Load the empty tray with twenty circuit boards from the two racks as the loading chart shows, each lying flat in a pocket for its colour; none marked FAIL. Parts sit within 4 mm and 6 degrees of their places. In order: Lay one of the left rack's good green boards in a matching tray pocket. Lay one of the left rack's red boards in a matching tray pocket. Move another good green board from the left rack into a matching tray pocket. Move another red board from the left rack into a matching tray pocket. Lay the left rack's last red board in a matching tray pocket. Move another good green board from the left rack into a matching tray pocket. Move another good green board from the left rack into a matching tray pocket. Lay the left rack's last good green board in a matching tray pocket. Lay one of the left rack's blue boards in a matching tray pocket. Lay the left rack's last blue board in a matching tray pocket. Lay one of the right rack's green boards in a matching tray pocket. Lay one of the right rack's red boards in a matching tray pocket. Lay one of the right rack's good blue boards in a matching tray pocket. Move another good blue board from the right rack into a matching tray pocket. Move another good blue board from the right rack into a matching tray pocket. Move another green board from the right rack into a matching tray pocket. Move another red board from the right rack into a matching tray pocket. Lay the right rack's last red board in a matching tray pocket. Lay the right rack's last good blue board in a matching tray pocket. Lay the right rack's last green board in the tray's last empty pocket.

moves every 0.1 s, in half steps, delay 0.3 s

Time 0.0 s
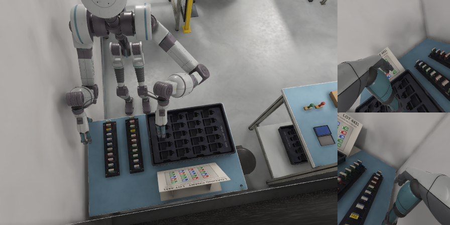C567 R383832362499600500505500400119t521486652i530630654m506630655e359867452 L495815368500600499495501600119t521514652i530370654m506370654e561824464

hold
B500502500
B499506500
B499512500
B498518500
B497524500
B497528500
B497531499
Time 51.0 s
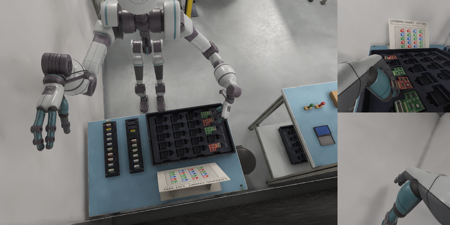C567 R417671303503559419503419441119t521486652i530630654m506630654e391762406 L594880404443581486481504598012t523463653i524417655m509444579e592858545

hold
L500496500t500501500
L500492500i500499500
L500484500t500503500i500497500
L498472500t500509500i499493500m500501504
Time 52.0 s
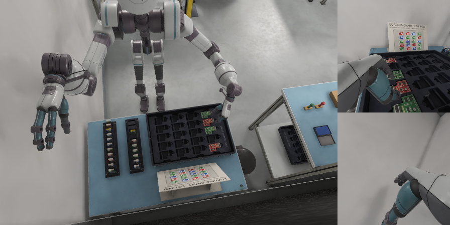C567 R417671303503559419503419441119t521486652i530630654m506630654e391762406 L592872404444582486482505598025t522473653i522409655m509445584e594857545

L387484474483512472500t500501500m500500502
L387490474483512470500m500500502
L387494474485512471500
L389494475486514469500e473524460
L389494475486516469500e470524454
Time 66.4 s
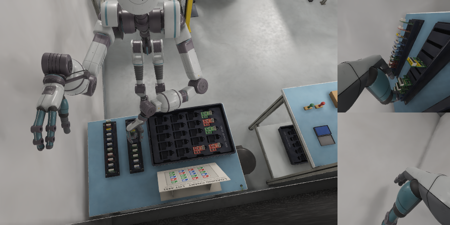C567 R417671303503559419503419441119t521486652i530630654m506630654e391762406 L451864356513570430598501519026t522474653i522410654m509446593e562851457

L502506498
L500502500498500500500
L500500500
hold
hold
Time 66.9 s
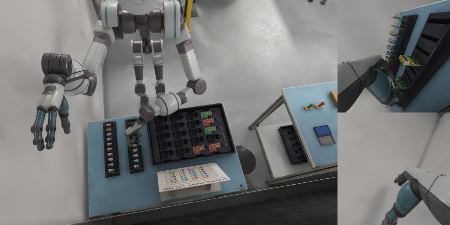C567 R417671303503559419503419441119t521486652i530630654m506630654e391762406 L449872353512570429599500516026t522474653i522410654m509446593e560852457

hold
L500500500t500496500i500503500
L500502498t500495500i500504500
Li500504500
L498502498t499496500i500504500
Lt499496500i500504500
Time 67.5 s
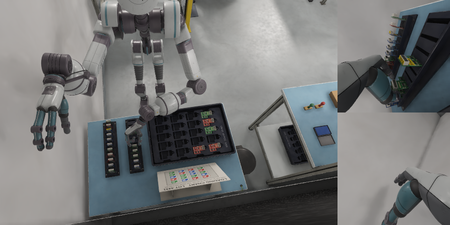C567 R417671303503559419503419441119t521486652i530630654m506630654e391762406 L449872352512569429599500516025t522473653i522410655m509446593e560852457

Lt500496500i501504500
Lt500496500i500504500
Lt500499500i500499500
Lt501494499i501506499m500500499
Lt501487497i502513497m500500496
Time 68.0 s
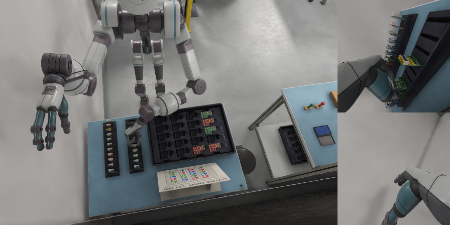C567 R417671303503559419503419441119t521486652i530630654m506630654e391762406 L449873352512569429599500516015t521467653i523416655m509446593e559852457

L500492500t502482495i503518495
L500480500m500500496
L500460500t502482495i503518495m500500496
L502442502t501482495m500500496
L502420502m500500496
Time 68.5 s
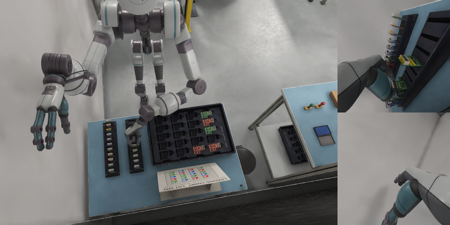C567 R417671303503559419503419441119t521486652i530630654m506630654e391762406 L449871352512569429599500516012t522464653i523418655m509446589e559852457

L504404501502500500500m500500496
L526404501505494505500
L552416504510488512500t503482495i502518495m500500496
L572446506515482519500
L580472505516478523500
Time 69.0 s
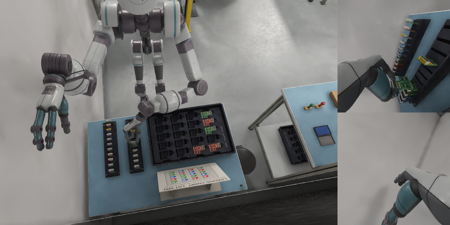C567 R417671303503559419503419441119t521486652i530630654m506630654e391762406 L450852353511569429599501517012t521464653i524419655m509446583e561846451

L580492505518476524500m500498499
L580498507518474524500
L578500505517474526500
L580504505517474526500
L580504505518474524500
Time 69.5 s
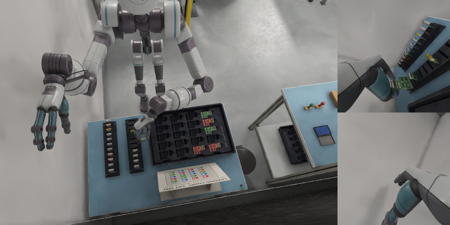C567 R417671303504559419503419441119t521486652i530630654m506630654e391763406 L470842355509580441592515535012t521464653i524418655m509444579e571844456

L580504505518476524500
L582506506518476524500
L582510506518474524500
L580512505518474524500
L580514505518476524500
